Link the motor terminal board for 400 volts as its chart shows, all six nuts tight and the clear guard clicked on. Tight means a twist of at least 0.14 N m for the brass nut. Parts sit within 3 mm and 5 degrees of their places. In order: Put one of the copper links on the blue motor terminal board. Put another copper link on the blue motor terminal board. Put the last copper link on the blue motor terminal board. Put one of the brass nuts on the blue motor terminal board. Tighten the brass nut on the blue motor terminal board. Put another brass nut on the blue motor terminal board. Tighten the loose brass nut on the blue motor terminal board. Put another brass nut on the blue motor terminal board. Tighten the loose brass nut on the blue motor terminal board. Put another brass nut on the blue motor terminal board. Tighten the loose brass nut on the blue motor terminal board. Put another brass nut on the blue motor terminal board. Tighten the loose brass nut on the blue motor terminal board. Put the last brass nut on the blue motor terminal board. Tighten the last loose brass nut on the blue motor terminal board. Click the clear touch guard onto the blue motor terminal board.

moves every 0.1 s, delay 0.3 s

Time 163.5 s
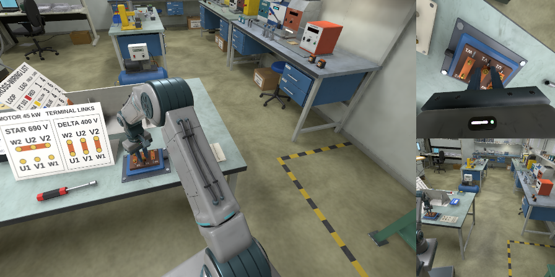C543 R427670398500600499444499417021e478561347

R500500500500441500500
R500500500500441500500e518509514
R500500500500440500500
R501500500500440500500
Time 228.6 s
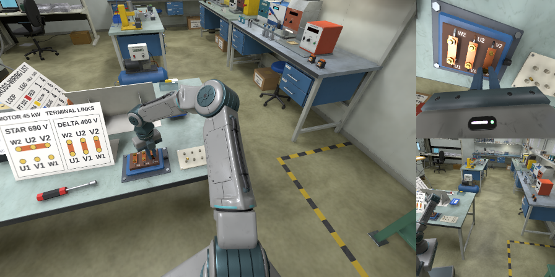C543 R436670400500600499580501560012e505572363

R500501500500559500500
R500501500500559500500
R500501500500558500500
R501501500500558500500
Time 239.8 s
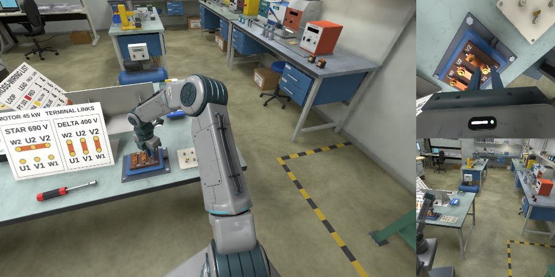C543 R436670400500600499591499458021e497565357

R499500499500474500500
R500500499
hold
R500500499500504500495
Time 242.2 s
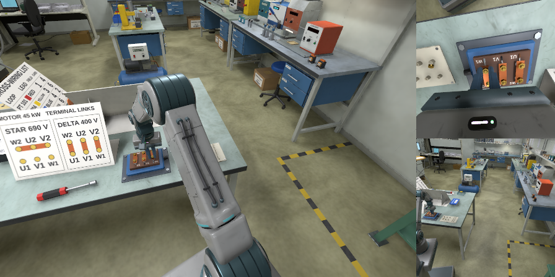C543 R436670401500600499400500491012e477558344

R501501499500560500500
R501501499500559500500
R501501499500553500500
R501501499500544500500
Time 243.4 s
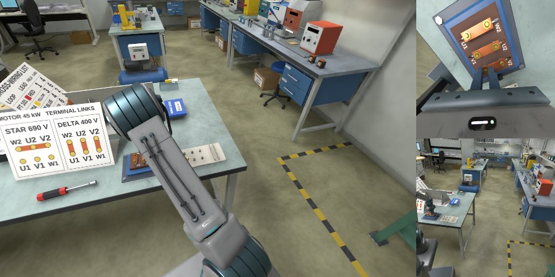C543 R437670401500600500510500600012e462559335

R500500500501487500500e506498503
R500500500501463500500
R500499500500446500500
R500499500500440499500
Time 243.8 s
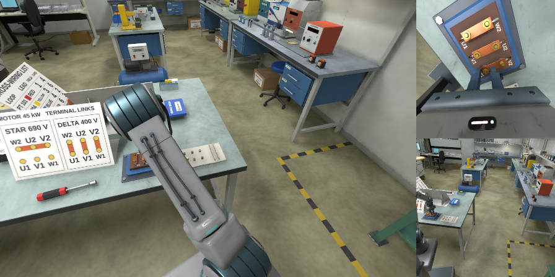C543 R437671401500600499508501600021e463560335

R500500500500440500500
R500500500500440500500
R500500500500440500500
R499500499499440500500
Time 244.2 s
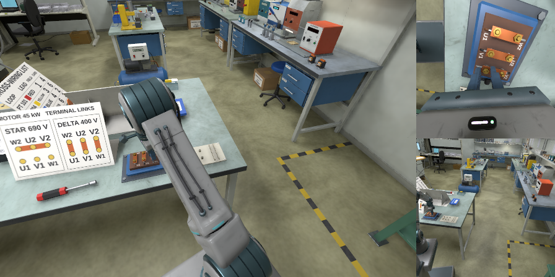C543 R436670401501600500435501576021e468558338

R500500500499440500500
R501500500500440500500e519502513
R500500500500440500500
R500500500500441500500
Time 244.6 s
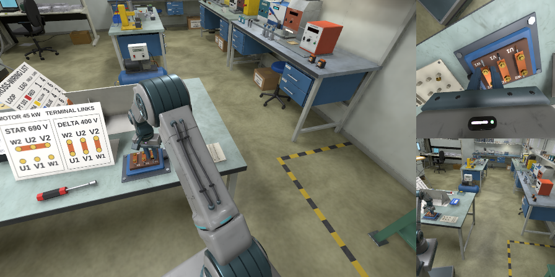C543 R436671400500600499400500497021e476558343

R500500500500441500500
R500500499500440500500
R500500500500440500500
R500500500500440500500
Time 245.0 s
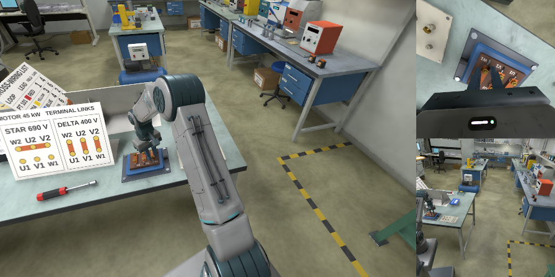C543 R436670400500600499449499414021e485559349

R500500500500440500500
R500500500500440500500e518509513
R500500500500440500500
R501500500500440500500
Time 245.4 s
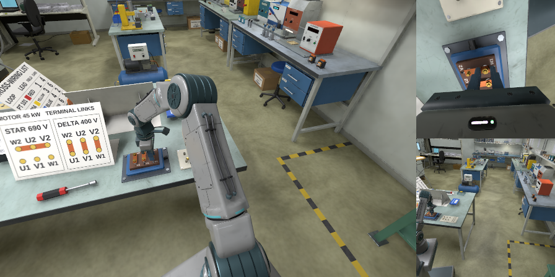C543 R436670400500600499524499403021e490561352

R500500500500440500500
R500500500500440500500
R500500500500444500500
R500500500500451500500
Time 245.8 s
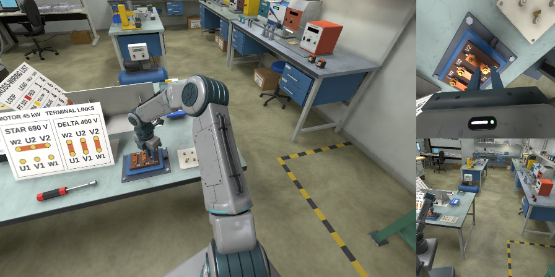C543 R436670400500600499595499469021e499566359

R500500499500465500487
R500500500500483500500
hold
hold
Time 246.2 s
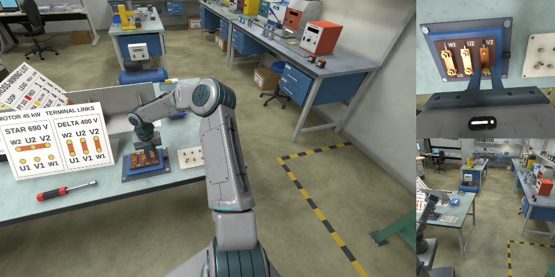C543 R436670400500600499592500538013e503570362

R500500500500514500495e499499500
R500500500500538500500
R500500500500554500500
R500500500500559500500
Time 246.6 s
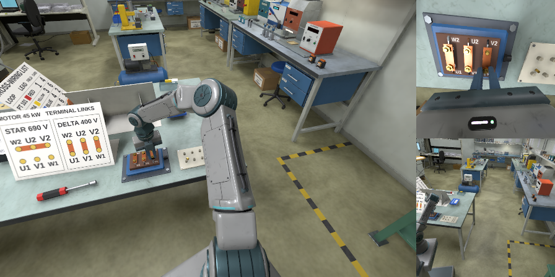C543 R436670400500600499591500540012e504570362

R500500500500560500500
R500500500500560500500
R501500500500560500500
R501500500500560499500
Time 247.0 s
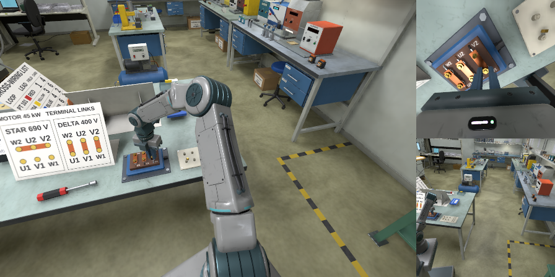C543 R436671400500600499589500454012e498566358

R501500500500560499500
R501500499500560499500
R501500499500560500500
R501500499500560500500
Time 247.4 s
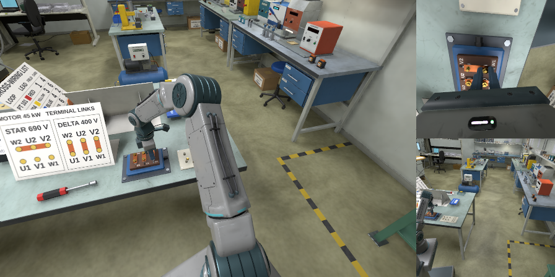C543 R436671400500600499530499405012e492562354

R501500499500560500500e486497490
R501500499499560499500
R501500499499560500500
R501500499500560500500
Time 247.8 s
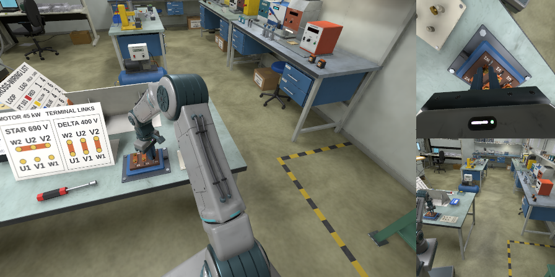C543 R436671401500600500435500424012e484559348

R501501498500560500500
R501501498500560500500
R500501498499560500500
R500501498499560500500
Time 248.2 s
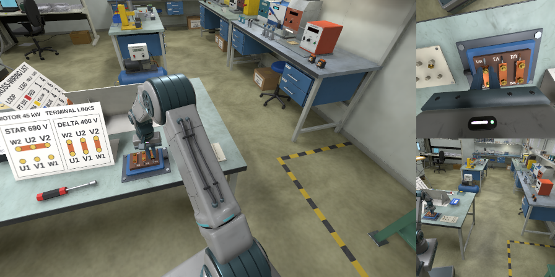C543 R436671401500600500400500492012e478558345

R500501499500559500500
R500501499500559500500
R500501499500556500500
R500501499500550500500
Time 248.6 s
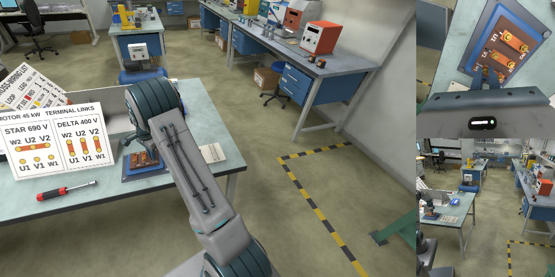C543 R436671401500600499431501573012e471558340

R500501499500535500500
R500501500500516500500
R499501500500504500500
hold
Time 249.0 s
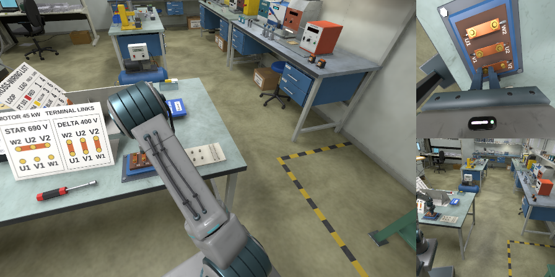C543 R437671401500600500502500600012e464559336

hold
R499501500500499500514
R499501500500499500509
hold
hold
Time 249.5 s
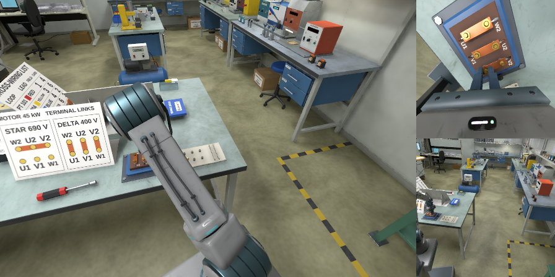C543 R437671401501600500511500599012e462560335

R501499500500487500500
R500499500500463500500
R500500500500446500500
R501500500500441500500
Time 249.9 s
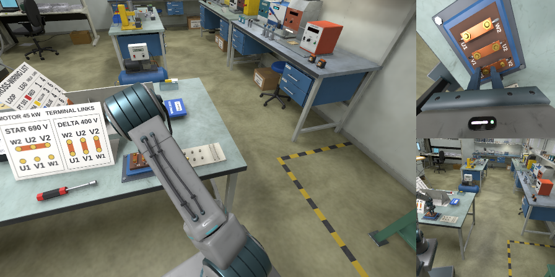C543 R436671401501600500510500599021e462560335

R501500500500441500500
R500499500500441500500e519498513
R500500500500441500500
R500500500500441500500
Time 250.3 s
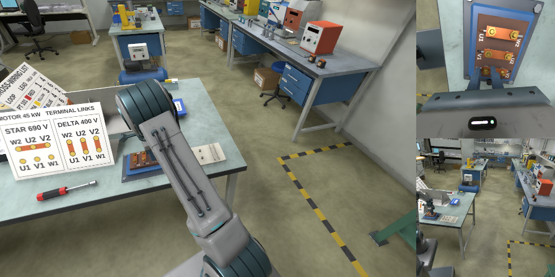C543 R436671401500600499445501583021e468558338

R500500499500440499500
R500500500500440499500
R500500500499441500500
R500500500499441500500
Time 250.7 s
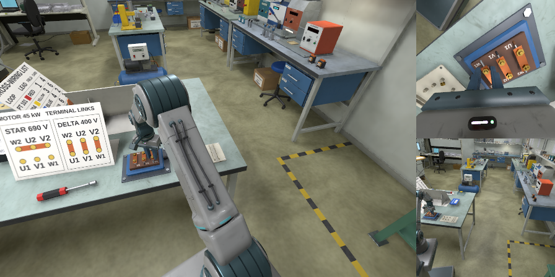C543 R436671401500600499401500510021e476558343

R500500500500441500500
R500500500500441500500
R500500500500441500500e519506513
R500500500500441500500
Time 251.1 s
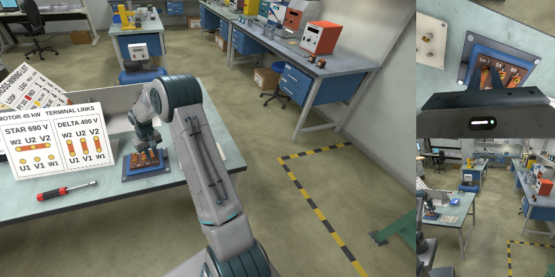C543 R436671400501600499429500429021e482559348

R500500500500441500500
R500500500500440500500
R500500500500447500500
R501500500500460500500
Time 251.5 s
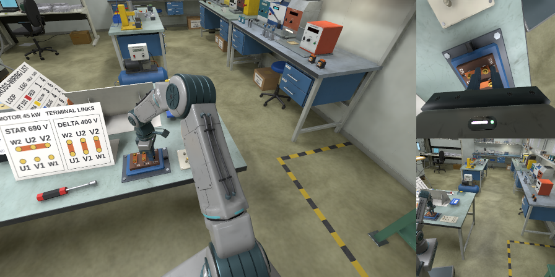C543 R436671400500600499510499400021e490561353

R500499500500475500487
hold
R500500500500498500500
hold
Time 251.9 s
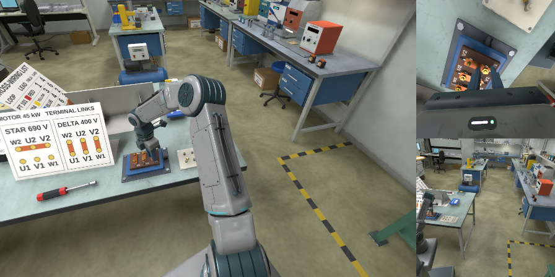C543 R436671400500600499576499435021e496564357

R500501499500513500500
R500501499500537500495
R500501499500554500500
R500501499500559500500
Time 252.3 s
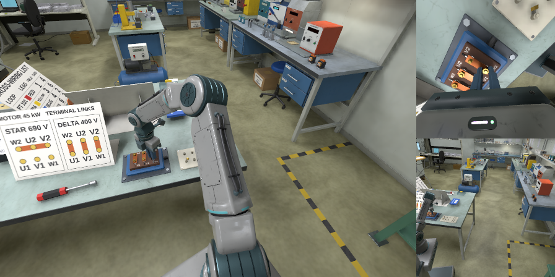C543 R436671400500600499582499442012e497565357

R500501499500560500500
R500501499500560500500e486495491
R500501499500560500500
R500501499500560500500
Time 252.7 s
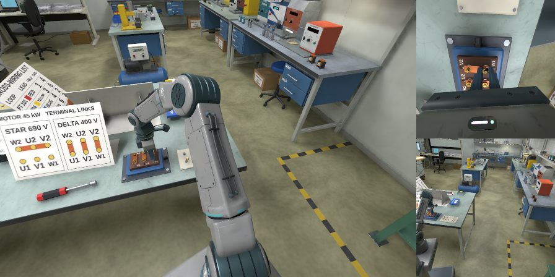C543 R436671400500600499527499404012e491562353

R500501499500560500500
R500501499500560500500
R501501499500560500500
R500501499500560500500
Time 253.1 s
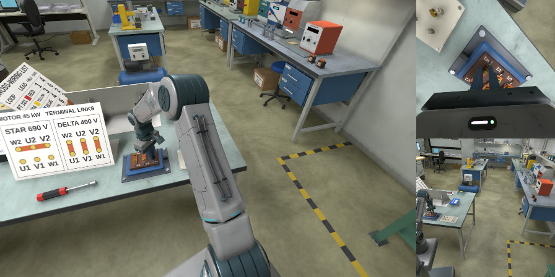C543 R436671401500600499442500418012e484559349

R500501499500560500500
R500501499500559500500
R500501499500559500500
R500501499500560500500
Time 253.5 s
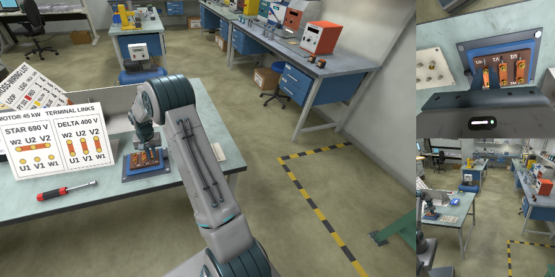C543 R436671401501600499400501494012e477558344

R500501499500560500500
R500501499500560500500
R500501499500554500500
R500501499500544500500
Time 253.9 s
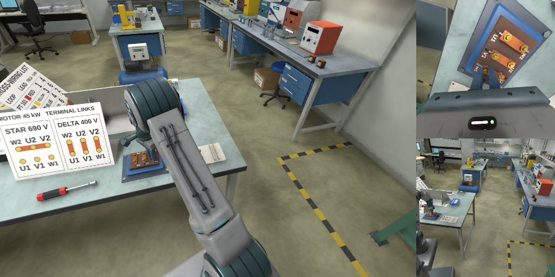C543 R436671401501600499441501580012e468559338

R500501500500535500500
R501501500500527500500
R501501500500521500500
R500501499500516500500
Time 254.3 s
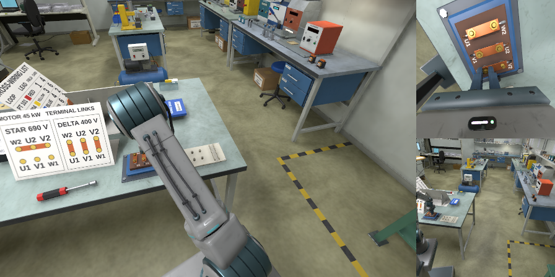C543 R436671401501600499503501600012e463560335

R500501500500511500500
hold
hold
R500501500500501500514
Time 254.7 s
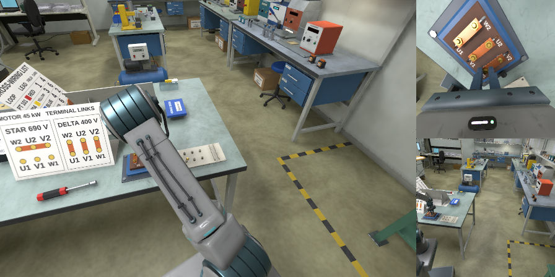C543 R437671401501600500537500593013e460561334

R500501500500501500508
hold
hold
hold
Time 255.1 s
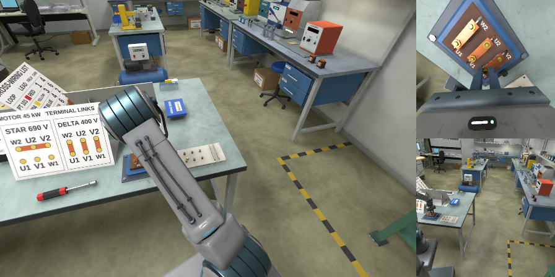C543 R436671401501600499540500592025e460561334

hold
R500496500
R501492500500499500500
R502488500500495500500
R504486501500489500500
R508488502500477500500
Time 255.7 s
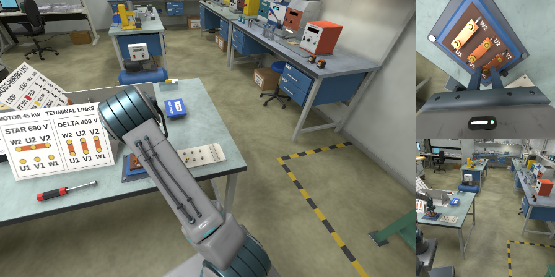C543 R437670401501600499540500592021e460560333

R513492503500465500500
R516495503500456500500
R517497504500451500505
R518498503500449500500e526493512
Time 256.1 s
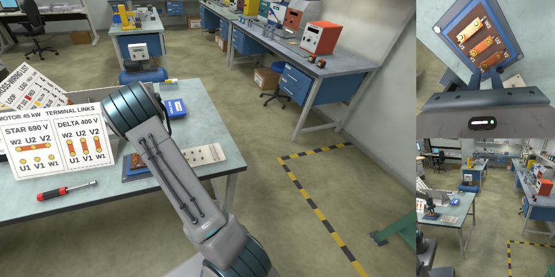C543 R438665401501600499522500598021e463557333

R518498504500448500497
R519498504500448500500
R519498504500448499500
R518499504500449499500
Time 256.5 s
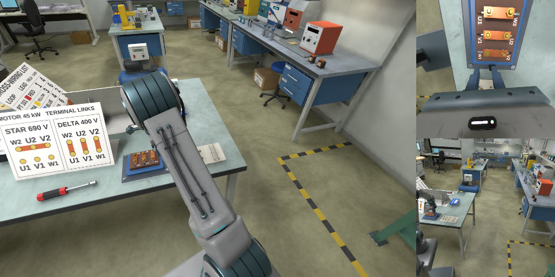C543 R445664403500600500454501589026e473554337

R518500504499449500500
R517503504499448500500
R517506504500448500500
R516508503500448500500
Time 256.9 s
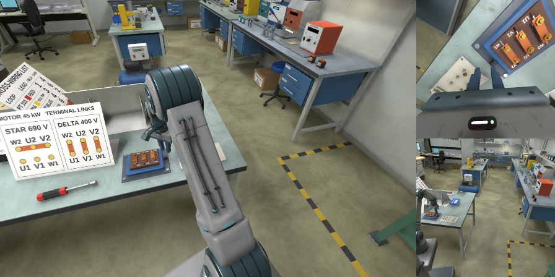C543 R453663404501600500405501532023e483551340

R516508503500449500500
R516509503500449500500
R516510504500448500500
R516509504500448500500e526507513
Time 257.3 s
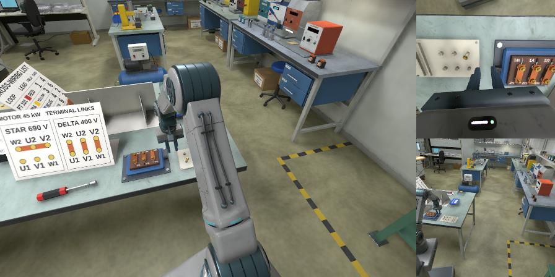C543 R460665406500600499410500456023e493552345

R516509504500449499500e526508512
R516509503500449499500
R515509503500448500500
R514509503500448500500
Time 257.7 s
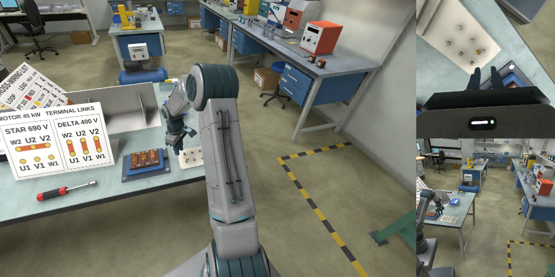C543 R467669407500600499466499406023e503554349

R511509503500449500500
R506509501500451500500
R503508500500454500500
R502506500500465500500
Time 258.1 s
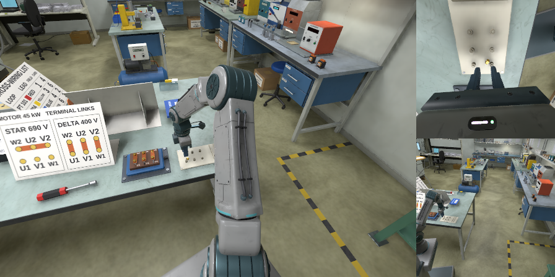C543 R473673408500600499541499409023e513558354

R500503501500478500500
R499502500500489500500
hold
hold
